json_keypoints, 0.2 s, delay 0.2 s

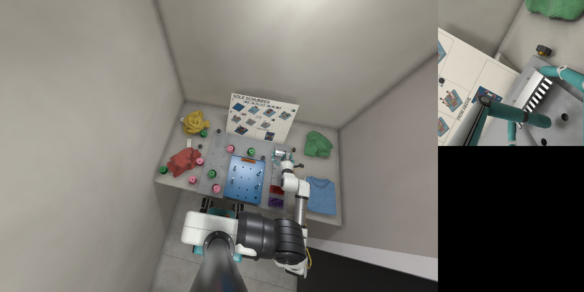R 543 -344 854, 88 -5 -47, -47 3 -88, 103, tips 0 53 154, 53 29 200, -51 31 200. Base. Camera 40 1 1919, 40 7 -91, 16 -99 0
{"arm": {"points": [437.7, -337.9, 911.4, 572.2, -346.2, 908.5, 514.1, -342.5, 800.5], "thumb": [0.0, 53.5, 154.4], "index": [52.8, 28.9, 199.6], "middle": [-50.7, 31.3, 199.7]}, "base": [0.0, 0.0, 0.000]}

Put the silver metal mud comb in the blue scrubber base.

{"arm": {"points": [436.5, -334.5, 961.4, 564.1, -342.4, 930.4, 498.3, -338.3, 845.3], "thumb": [0.0, 53.6, 154.4], "index": [32.7, 25.4, 199.3], "middle": [-31.3, 28.0, 199.0]}, "base": [-0.1, 0.0, 0.000]}
